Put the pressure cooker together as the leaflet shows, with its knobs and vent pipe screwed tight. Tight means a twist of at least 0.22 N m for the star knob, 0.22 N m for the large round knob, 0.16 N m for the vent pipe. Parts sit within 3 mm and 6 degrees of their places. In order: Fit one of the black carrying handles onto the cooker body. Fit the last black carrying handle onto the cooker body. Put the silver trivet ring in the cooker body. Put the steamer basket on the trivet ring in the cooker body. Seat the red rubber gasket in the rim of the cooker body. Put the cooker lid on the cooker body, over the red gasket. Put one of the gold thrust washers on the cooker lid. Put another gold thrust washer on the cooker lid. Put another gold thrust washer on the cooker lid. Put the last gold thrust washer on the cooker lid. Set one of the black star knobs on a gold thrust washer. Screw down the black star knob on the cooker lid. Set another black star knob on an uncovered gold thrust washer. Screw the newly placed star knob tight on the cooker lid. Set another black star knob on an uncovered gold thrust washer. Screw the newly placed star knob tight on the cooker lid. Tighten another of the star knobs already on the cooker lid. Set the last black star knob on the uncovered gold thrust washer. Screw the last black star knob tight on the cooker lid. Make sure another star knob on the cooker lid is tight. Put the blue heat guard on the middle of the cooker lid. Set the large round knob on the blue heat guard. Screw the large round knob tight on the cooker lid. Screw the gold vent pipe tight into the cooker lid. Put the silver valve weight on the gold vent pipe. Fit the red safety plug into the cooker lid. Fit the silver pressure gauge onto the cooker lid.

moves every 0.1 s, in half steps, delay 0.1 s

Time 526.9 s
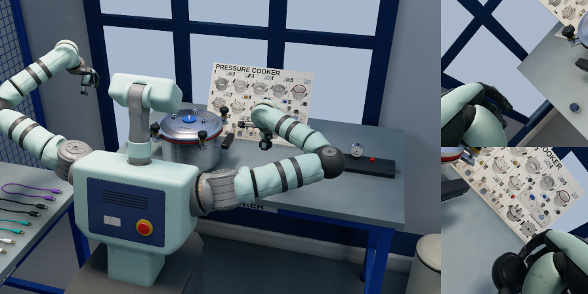C531 R538728634500600500530500595026t513513591i513566591m505537553e576693552 L384693669500600499471499404037t513495595i513427596m506464562e327678600

R411452546502492499500
R411454546502492501500
R411458546501492502500
R410462546502492499500
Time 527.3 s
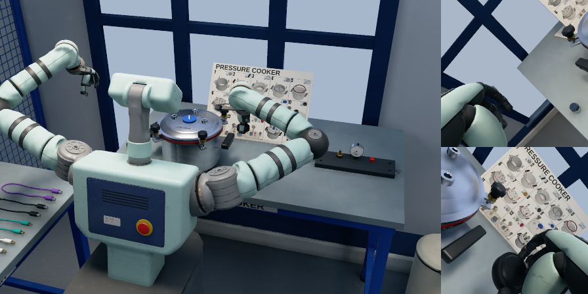C531 R518717644500600500525500597026t513513591i513566591m505537553e567690573 L384693669500600499471499404037t513495595i513427596m506464562e327678600

R408470547502492499500
R406476549502492501500
R406484549502492501500
R408492549502492501500
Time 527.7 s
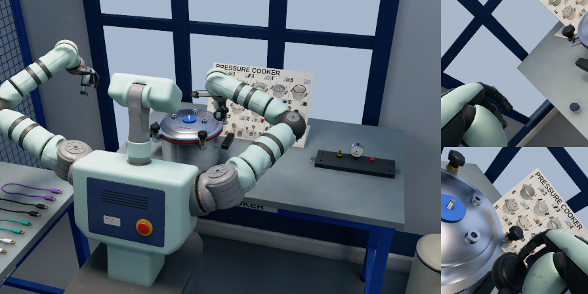C531 R497711656501600499519501598026t513513591i513566591m505537553e552685590 L384693669500600499471499404037t513495595i513427596m506464562e327678600

R408500549502492501500
R415504544502492501500
R435504534 L501496498
R460504520502498501500
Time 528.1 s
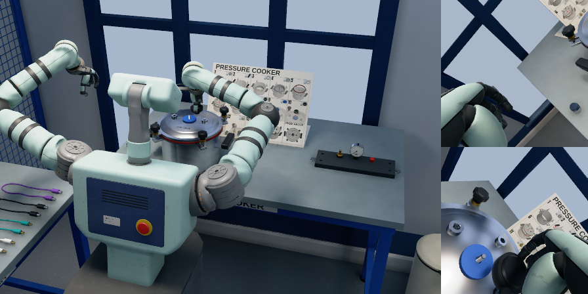C531 R477711667501600499513501599026t513513591i513566591m505537553e533684601 L383694670500600499471499404037t513495595i513427596m506464562e327678600

R484502509502498501500
hold
hold
hold
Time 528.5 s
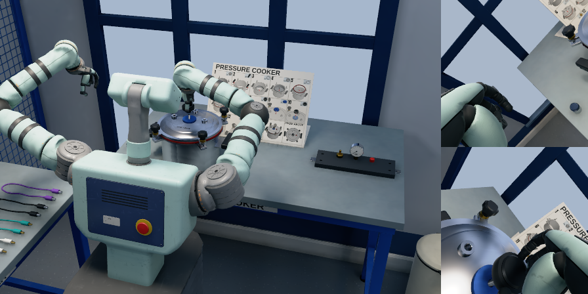C531 R471712670500600500512500599026t513513591i513566591m505537553e528685604 L383693670500600499471499404037t513495595i513427596m506464562e327678600

hold
hold
hold
R503496497
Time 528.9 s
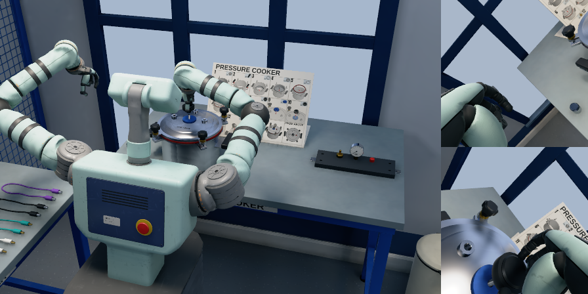C531 R471712670500600500512500599026t513513591i513566591m505537553e528685604 L383693670500600499471499404037t513495595i513427596m506464562e327678600

hold
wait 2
R503498495
R503504495
R503508495
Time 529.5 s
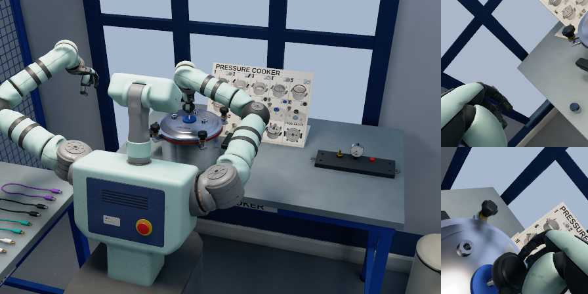C531 R471712670500600500512500599026t513513591i513566591m505537553e528685604 L383693670500600499471499404037t513495595i513427596m506464562e327678600

R503508495
R503508495
R501508498
R501506498
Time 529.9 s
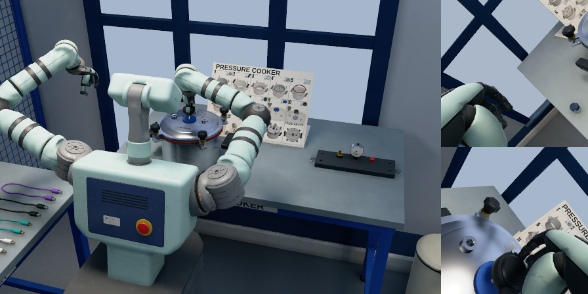C531 R472714670500600500512500599026t513513591i513566591m505537553e529687604 L383693670500600499471499404037t513495595i513427596m506464562e327678600

R501506496
R501508496
R501506498
hold
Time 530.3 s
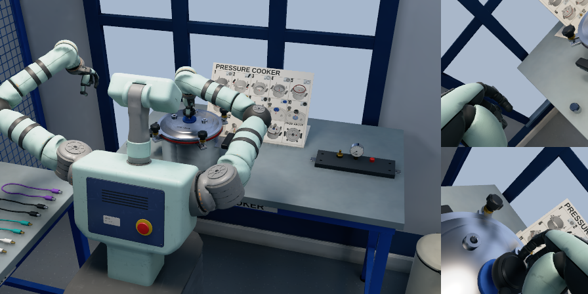C531 R472717670500600500512500599026t513513591i513566591m505537553e529688604 L383693670500600499471499404037t513495595i513427596m506464562e327678600

hold
R501498496500542500500
R501498496500586500500
R501496496500600500500
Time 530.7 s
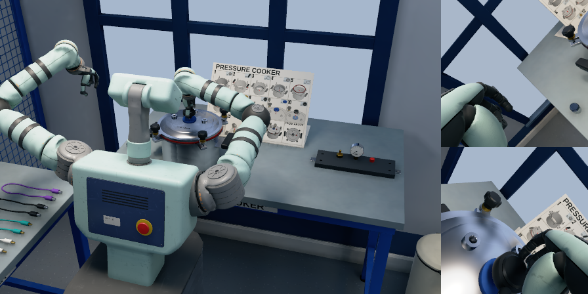C531 R472717669500600500524500597026t513513591i513566591m505537553e527686604 L384693669500600499471499404037t513495595i513427596m506464562e327678600

R501498496499602498500t500506499i501494500
R501498496499602498500t500502500i500498500
R501498496501596498500t500499500i500501500
R503496497502560499500
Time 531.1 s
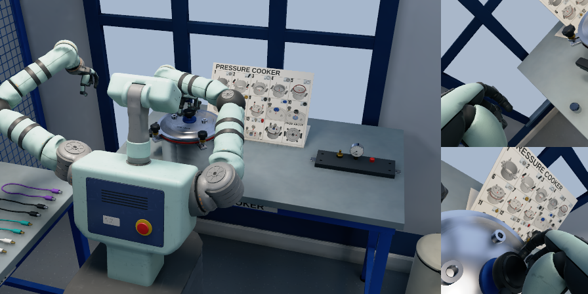C531 R471717669500600499585501553026t513513591i513566591m505537553e506674605 L383693669500600499471499404037t513495595i513427596m506464562e327678600

R503496497502512499500t499498501i499502500
R505498496499456498500t501497501i500502500e542496500
R505498496500412500500t501497501i500502500
R503496497501394502500e614540503
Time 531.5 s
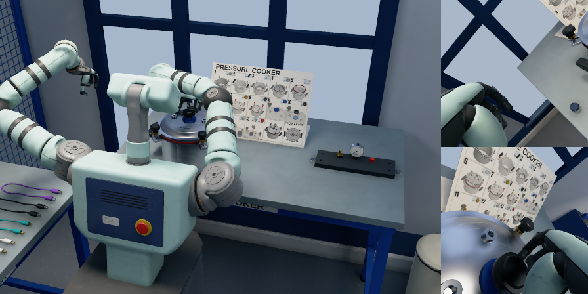C531 R471717669500600499591500542030t513510591i513568591m505537553e502672604 L383694670500600499471499404037t513495595i513427596m506464562e328678600

R502494499501390502500t500499500i500501501m500499504
R502496499501390502500m500499506
R502498499501390502500m500499506
R502496499501390502500m500500505
